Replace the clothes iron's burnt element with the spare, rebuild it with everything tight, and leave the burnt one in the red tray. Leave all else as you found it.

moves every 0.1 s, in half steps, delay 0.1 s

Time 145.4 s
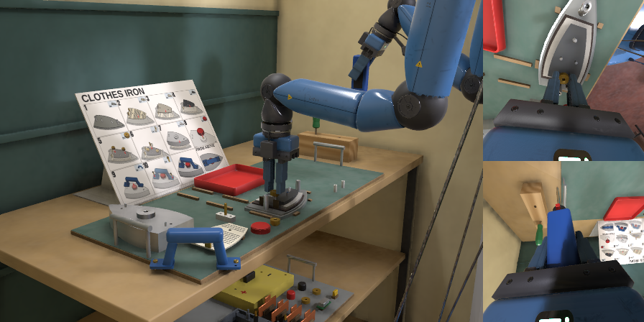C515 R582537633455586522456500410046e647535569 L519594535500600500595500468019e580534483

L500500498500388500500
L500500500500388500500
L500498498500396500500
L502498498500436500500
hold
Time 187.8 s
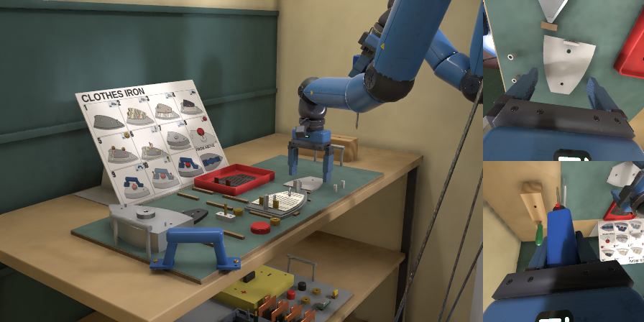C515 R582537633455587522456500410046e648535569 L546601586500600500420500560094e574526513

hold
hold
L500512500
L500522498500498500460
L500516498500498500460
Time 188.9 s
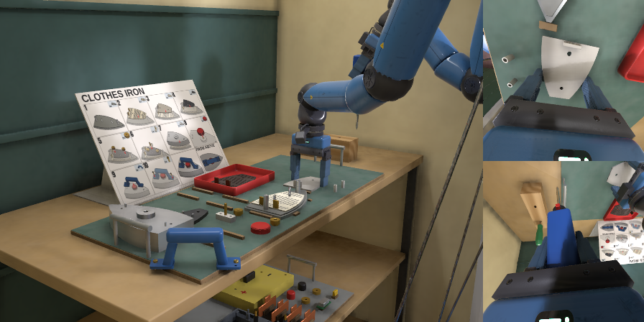C515 R583537633455586522456500410046e648535569 L546604586500600500419500559078e574526513

L498476500
L500482500
hold
hold
hold
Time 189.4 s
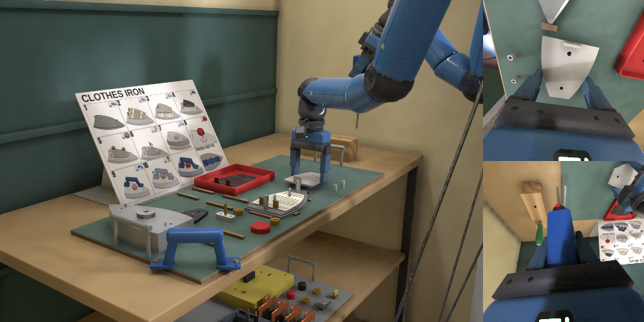C515 R583537633455586522456500410046e647535569 L546601586500600500419500559078e574526513

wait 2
L500484500
L500468498
L499456494
L497450490
L491462477
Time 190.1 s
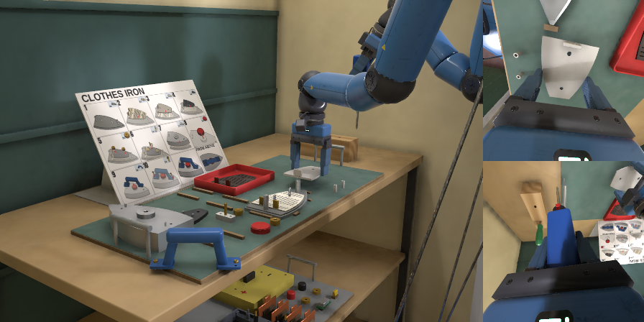C515 R583537633455586522456500410046e647535569 L545594585500600500419500559078e575527511

L482480460
L471492438
L462498421
L457500413
L456500409
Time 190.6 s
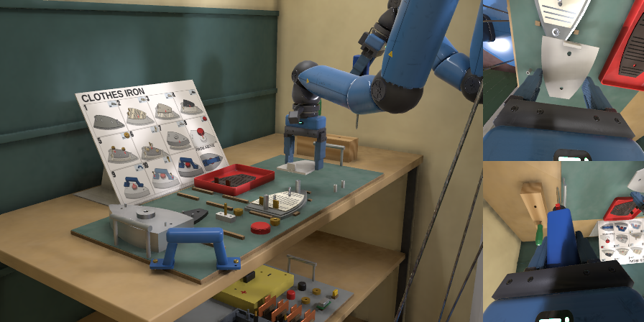C515 R582537633455586522456500410046e648535569 L538590570500600500419500559078e576531498

L458500409
L459500413500498500500
L464504424
L473510439
L484516462
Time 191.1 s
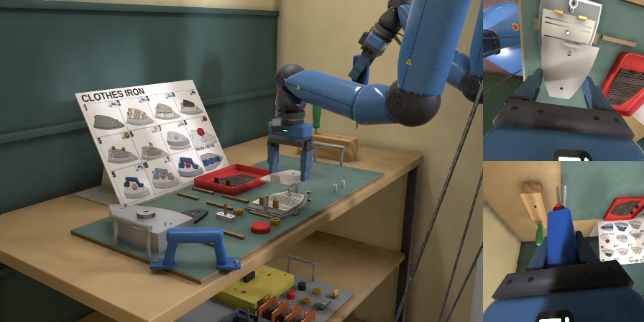C515 R583537633455586522456500410046e648535569 L527590547501600501419500558078e580534486

L492518483
L497512494
hold
hold
L504504502
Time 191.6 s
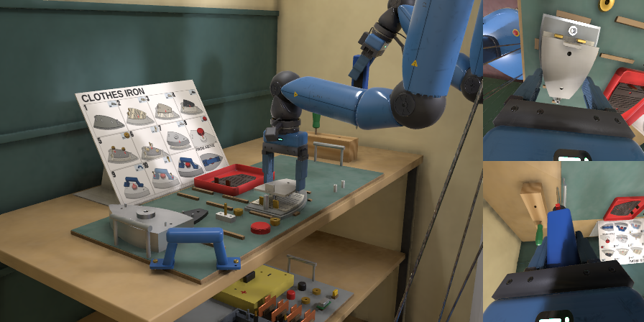C515 R583537633455587522456500410046e648535569 L525593543500600500419500558078e580534485

L506510505
L506512505
L502512500
L500508498
hold
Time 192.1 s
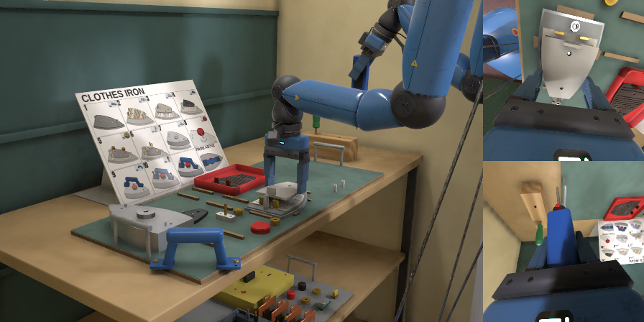C515 R583537633455587522456500410046e647535569 L526596544500600500419500558078e580534485

hold
L500508500
L500516498
L500518500
L502518500
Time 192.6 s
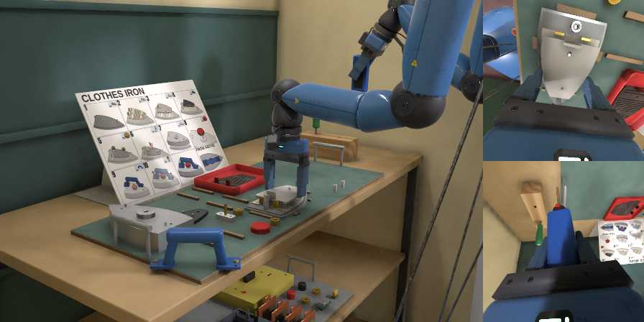C515 R583537633455586522456500410046e648535569 L526599544500600500419500558078e580534485

L500510500
hold
hold
hold
L502500500500498500516
hold
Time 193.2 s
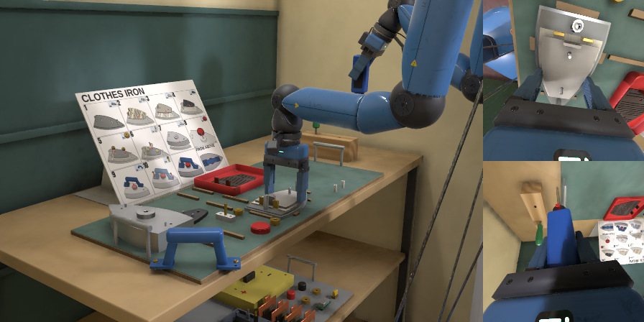C515 R583537633455586522456500410046e647535569 L526601544500600500419500558078e580534485

hold
L500498498
hold
hold
L500492500
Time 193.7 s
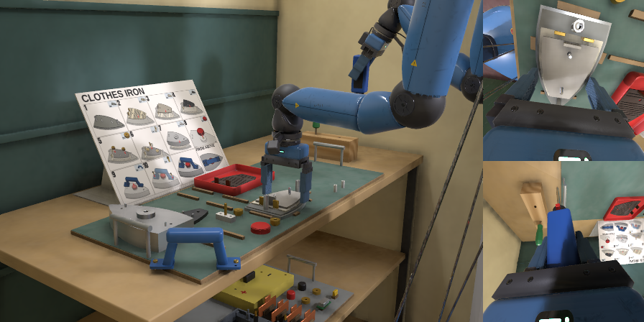C515 R583537633455586522456500410046e648535569 L526601544500600500418500558094e580534485

L500478500
L498462498
L496450498
L481456490500500500477
L458474477
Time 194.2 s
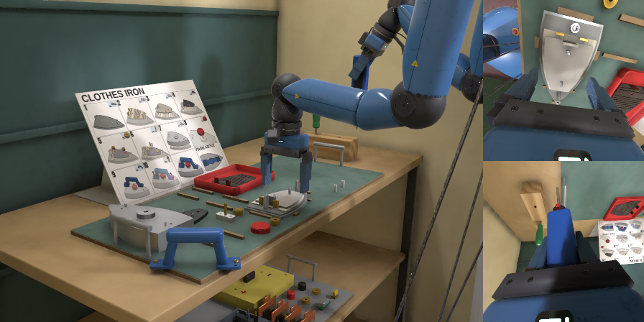C515 R583537633455586522456500410046e648535569 L525592544500600500418500558094e580534485

L435490467498502500500
L416496460
L404498457
L402500457
L402500455
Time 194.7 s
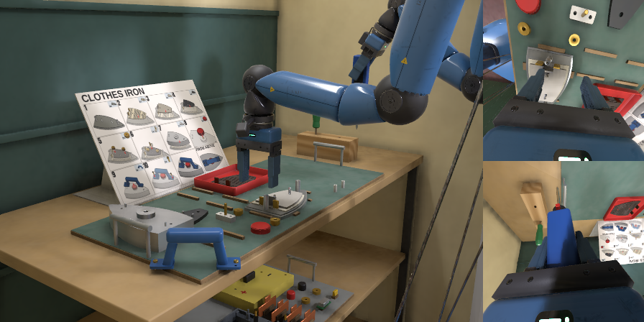C515 R582537633455586522456500410046e648535569 L504590534501600500419501558071e568532489

L400498455500502502500
L404498455
L412500458
L427510466
L446526476
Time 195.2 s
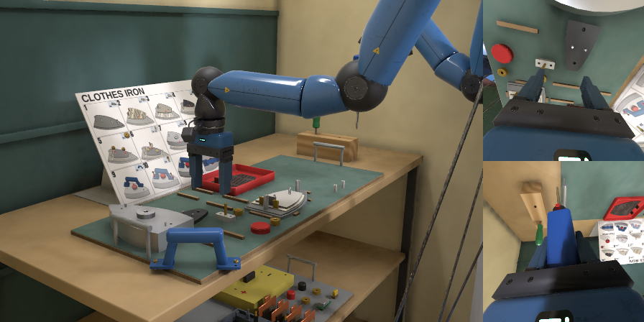C515 R583537633455586522456500410046e648535569 L478590522500600500419500559071e550525491

L469534487
L489532495
L498522500
L500510500
hold
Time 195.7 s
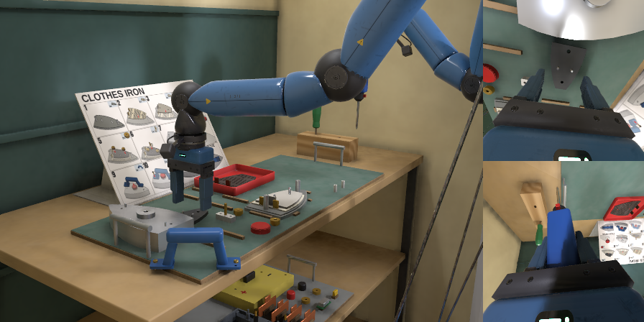C515 R583537633455587522456500410046e648535569 L472598520500600500419500559071e545522492

hold
L500512498
L500526498
L500528498
L500522500
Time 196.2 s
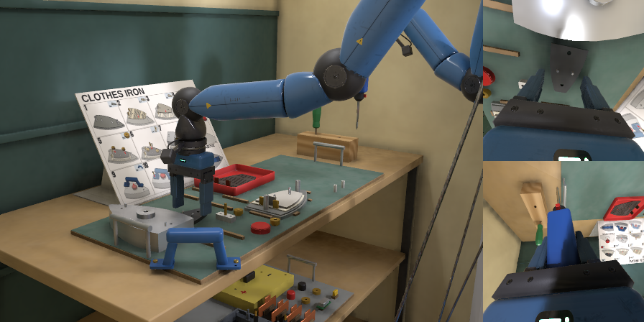C515 R583537633455586522456500410046e648535569 L472602519500600500419500559071e544522492

L500512500
hold
L500500498
L500500498500500500460
L502500500500500500460
L500500500500500500460
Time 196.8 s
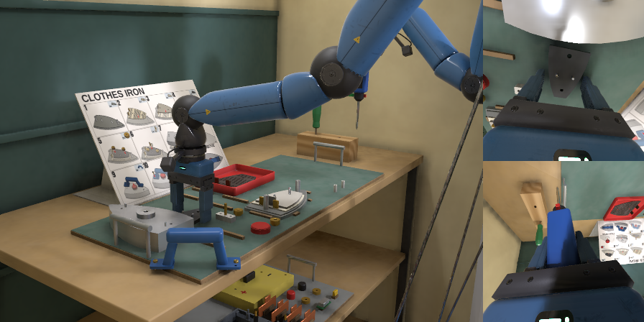C515 R583537633455586522456500410046e647535569 L472604519500600500419500559071e544521493

hold
hold
L500498500502500500460
L502496500500500500490
L500486500500500500490
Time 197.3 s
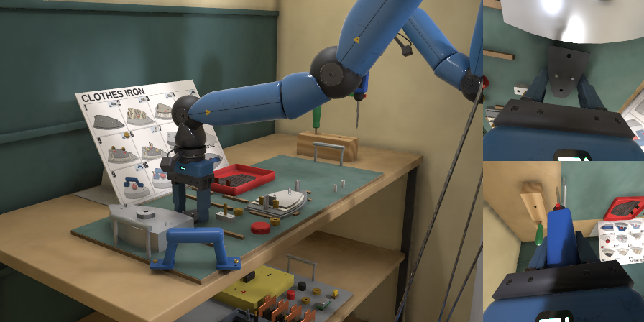C515 R582537633455587522456500410046e647535569 L472604519500600500419500559058e544521493

L500476500500500500490
L500480498
hold
hold
hold
hold
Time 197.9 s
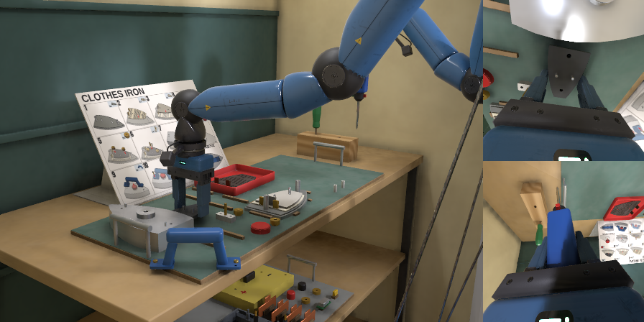C515 R582537633455587522456500410046e648535569 L472601519500600500419500559058e544522492

hold
L502482500
L502466500
L504452500
L510448503
L527460511
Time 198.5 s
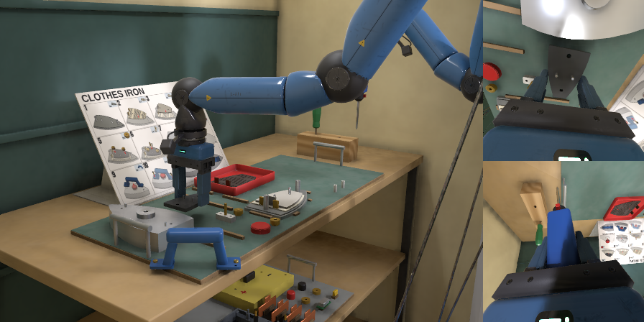C515 R582537633455587522456500410046e647535569 L473592520500600500419500559058e547524492

L544476521
L565490529
L583496535
L592498538
L594498541
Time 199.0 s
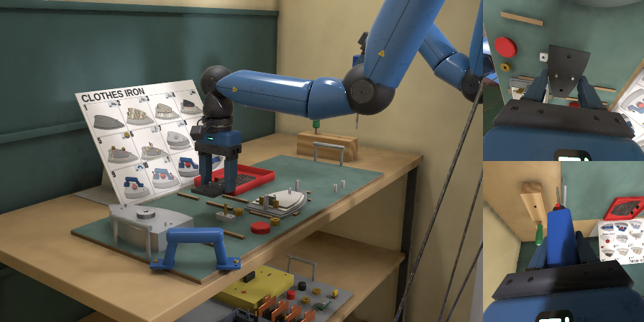C515 R582537633455587522456500410046e647535569 L492589528500600500419500559058e562530490

L594500541
L592500540
L590500540
L586502538
L577506535
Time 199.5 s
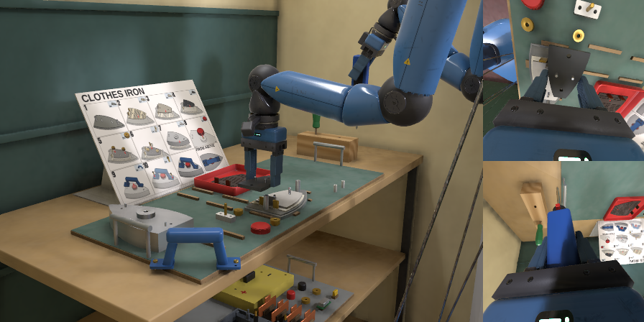C515 R582537633455587522456500410046e647535569 L517590539500600499419500559058e577534486

L561508529502498500500
L536514518
L515518508
L504512502
hold
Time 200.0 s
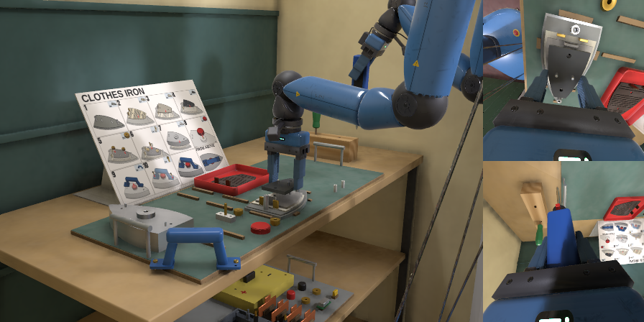C515 R582537633455587522456500410046e647535569 L526594543500600500419500558058e581534484

hold
hold
L500502500
L500508502
L500510502
L500510502
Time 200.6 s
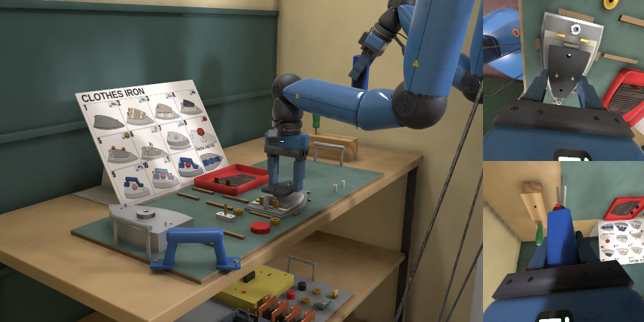C515 R583537633455586522456500410046e648535569 L526595544500600500419500558058e580534485

hold
hold
hold
hold
L502504500
L500512500
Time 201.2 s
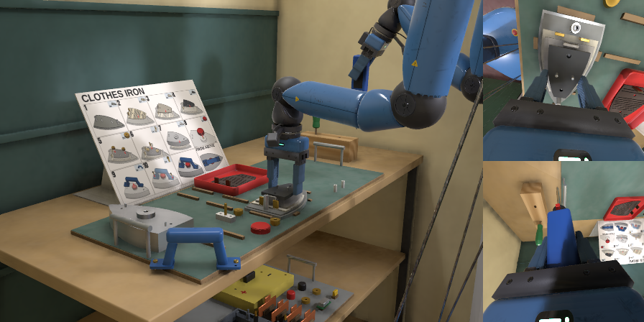C515 R582537633455587522456500410046e647535569 L526597544500600500419500558058e580534485

L500512500
L500510500
hold
hold
L500500498500500500514
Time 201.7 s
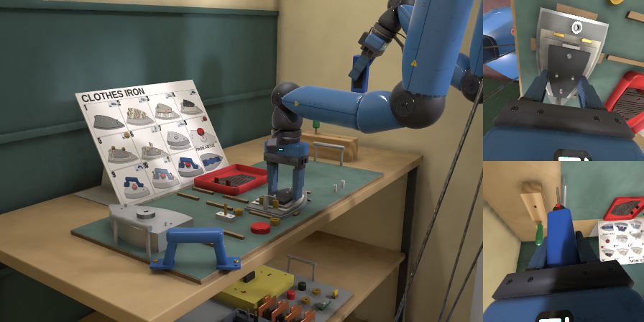C515 R583537633455586522456500410046e648535569 L526599544500600500419500558058e580534485

hold
hold
hold
L502498500
L502484500
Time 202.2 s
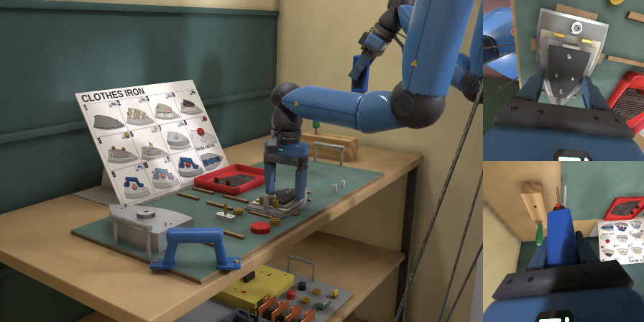C515 R583537633455587522456500410046e648535569 L526599544500600500419500558072e580534485

L500468498500500500460
L494458495500500500460
L487458490500500500460
L468470476
L448484464500500500460
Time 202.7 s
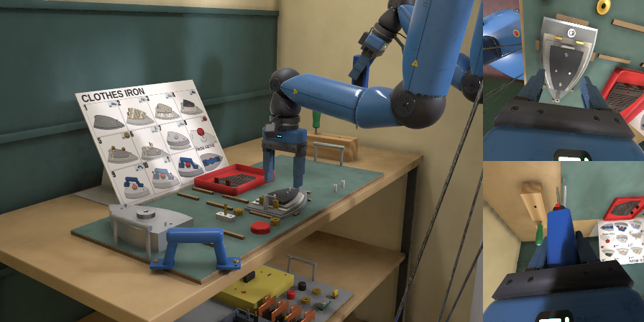C515 R583537633455586522456500410046e648535569 L522590541500600500419500558055e579534485

L431492450500502500472
L422496443
L424498443
L433504448
L452522462
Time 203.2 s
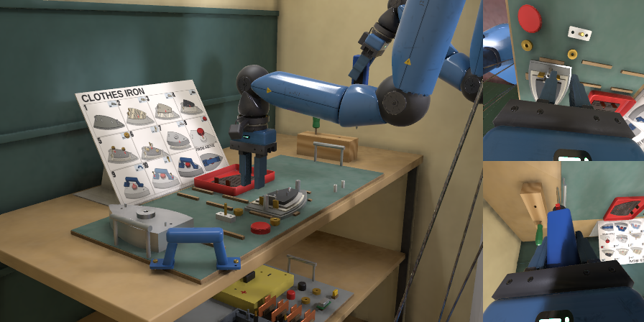C515 R582537633455586522456500410046e648535569 L502590527500600501419500559027e571533486

L470538479
L485540490
L494530497
L500516500
hold
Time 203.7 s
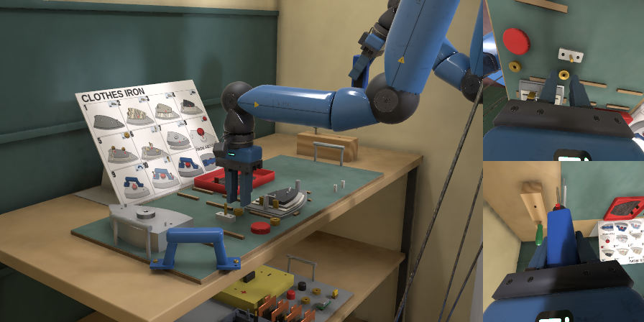C515 R582537633455587522456500410046e648535569 L498598524500600500419500559027e569532487

hold
hold
hold
L498514500
L496526500500500500473
L498518500
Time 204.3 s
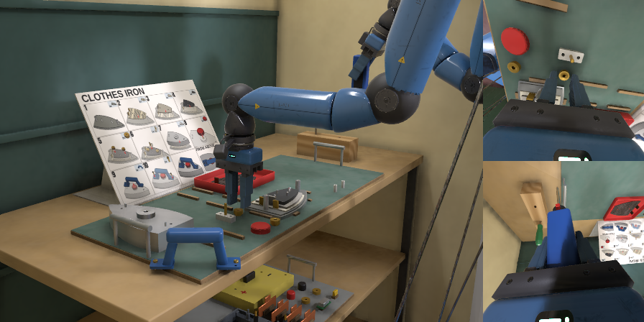C515 R583537633455586522456500410046e648535569 L498600524500600500419500559027e568532487

L500506500
hold
L502498500
L500488500
L500478500
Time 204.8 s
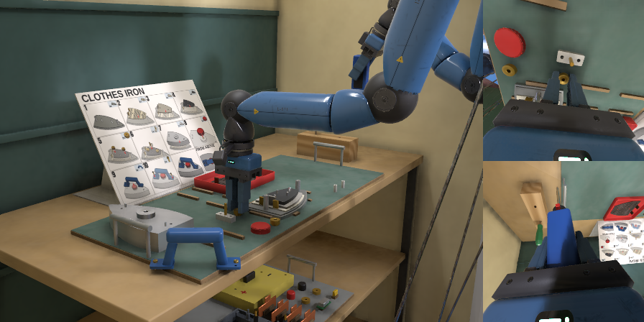C515 R583537633455586522456500410046e648535569 L498601524500600500419500559019e568532487

L500482498
hold
hold
hold
L500482500
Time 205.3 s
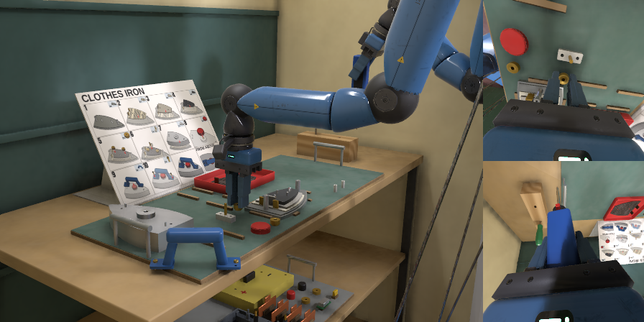C515 R583537633455586522456500410046e648535569 L498599524500600500419500559019e568532487

L500466500
L502456500
L504452500500496500500
L508464503498476500500
L511482505498450500500
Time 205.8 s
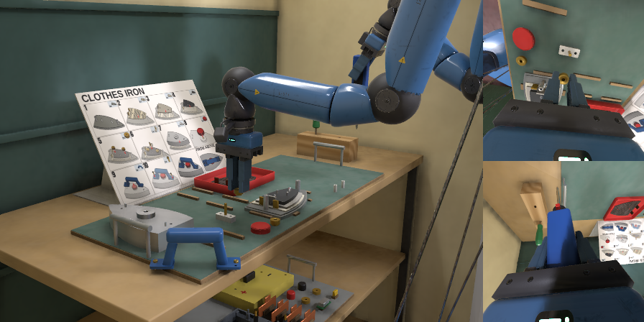C515 R583537633455586522456500410046e647535569 L498588525500600500415500552019e569532487

L511492507500424500500
L511496507502404500500
L515498506500398498500
L517498506500396498500
L517498508500396500500
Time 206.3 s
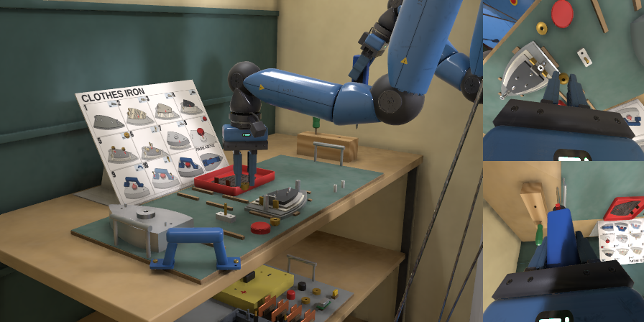C515 R582537633455587522456500410046e647535569 L502587526500600500405500468019e571533486

L519498508500396500500
L517500508500398500500
L515500508500396500500
L517500508500396500500
L519500506502396500500
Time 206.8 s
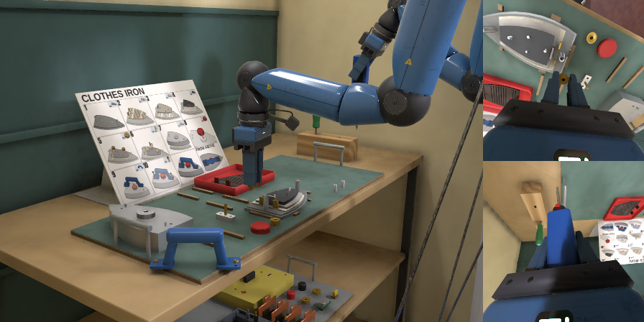C515 R583537633455587522456500410046e647535569 L507587529500600500475500403019e574533486

L517500506502396500500
L517498508500396500500
L517498508500396500500
L517500508500396500500
L517500508500396500500
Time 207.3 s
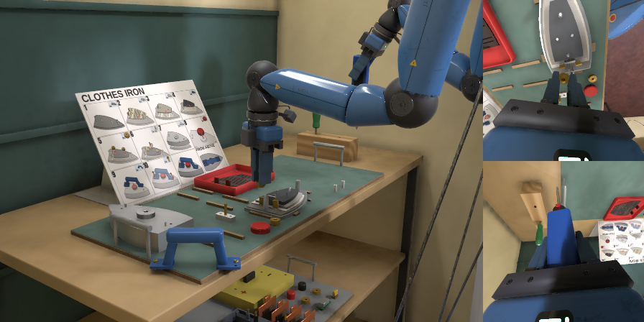C515 R583537633455586522456500410046e647535569 L512587531500600500567500426019e577534484

L517500508500396500500
L517500508500396500500
L517500508502396500500
L515502508502396500500
L515504506500398500500
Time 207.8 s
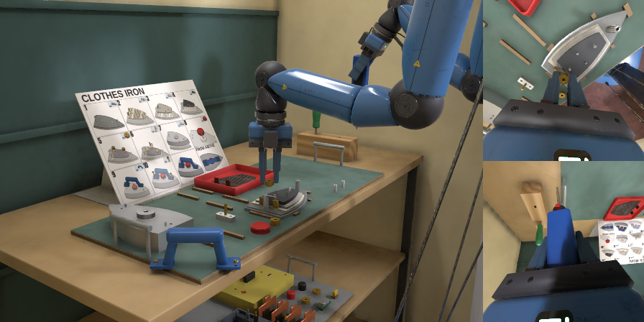C515 R583537633455586522456500410046e647535569 L517587533500600500599500516019e579534483

L513506506500412500500
L511510505500430500500
L509518505500460500500
L506522503
L504514500500498500500
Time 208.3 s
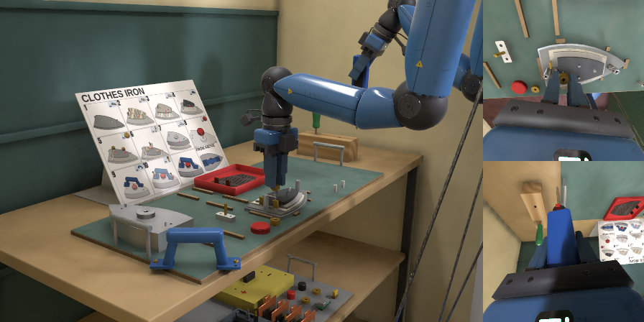C515 R583537633455586522456500410046e647535569 L519591535500600500577500564019e580534483

L502504500
hold
hold
L498502498
L496506498
L498510498
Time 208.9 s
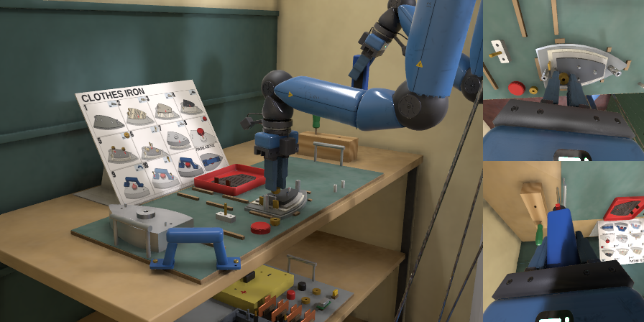C515 R583537633455586522456500410046e647535569 L519593535500600500577500564019e580534483

L498510498
L500506498
L500502498
hold
hold
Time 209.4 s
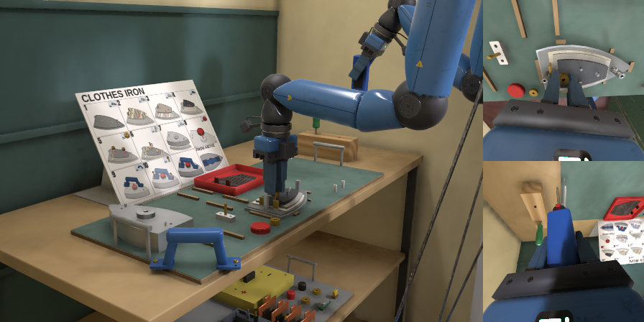C515 R583537633455586522456500410046e648534569 L519594535500600500577500564019e580534483

L500502498500546500500
L500502498500594500500
L500502498500610500500
L498502498500612500500
L498502498500612500500
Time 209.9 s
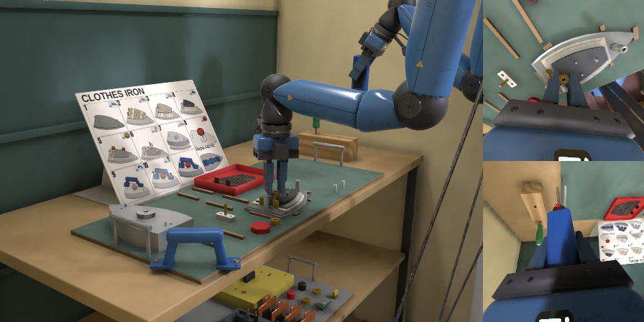C515 R583537633455586522456500410046e648535569 L519594534500600500600500503019e580534483

L498502498500612500500
L498502498500612500500
L498502498500612500500
L496502498500612500500
L496502498500612500500
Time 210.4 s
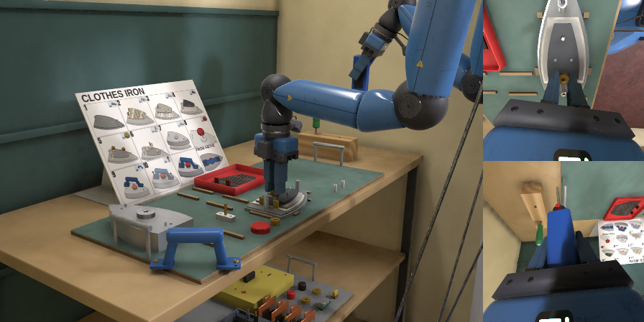C515 R583537633455586522456500410046e648535569 L519594534500600500551500414019e580534483

L496502498500612502500
L496502500500612502500
L496502500500612502500
L496500500500612500500
L496500500500612500500
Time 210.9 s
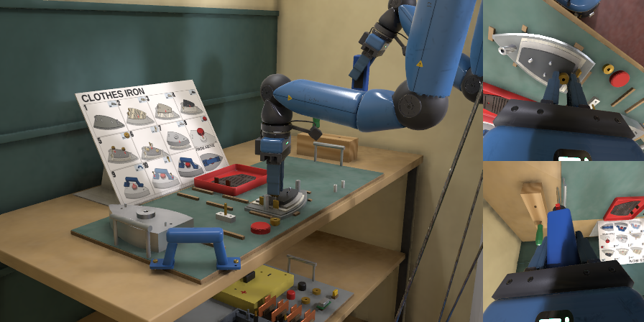C515 R583537633455586522456500410046e648535569 L519594534500600500450500413019e580534483

L496502500500612502500
L496500500502612502500
L496500500502612500500
L496500500500610500500
L496500500500610502500
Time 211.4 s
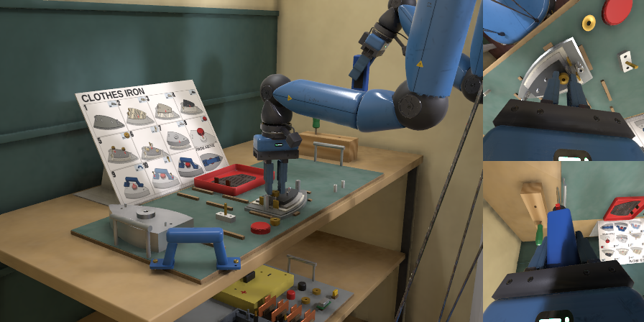C515 R583537633455586522456500410046e647535569 L519594534501600500400501501019e580534483

L498500500500612502500
L498500500500612500500
L498500500500612500500
L498500500502612500500
L500500500500610500500
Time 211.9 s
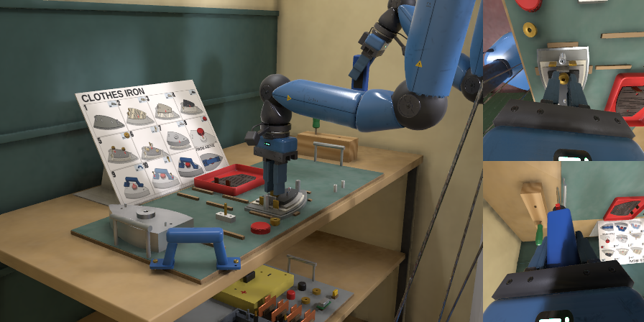C515 R583537633455586522456500410046e647535569 L519594534500600500452500588019e580534483

L500502500500610502500
L500500500502612500500
L500500500500604500514
L500500500500564500508
hold
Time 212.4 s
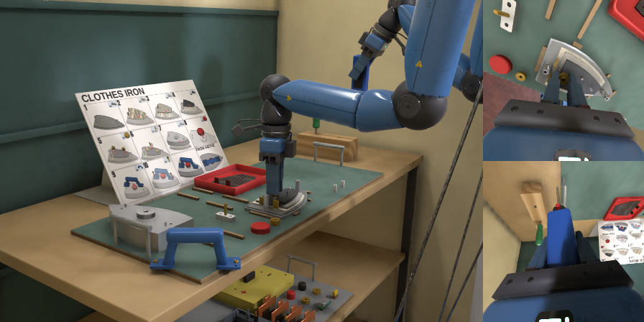C515 R583537633455586522456500410046e647535569 L519594534500600500542500591019e580534483

hold
hold
hold
L500500498500492500500
L500500498500454500500
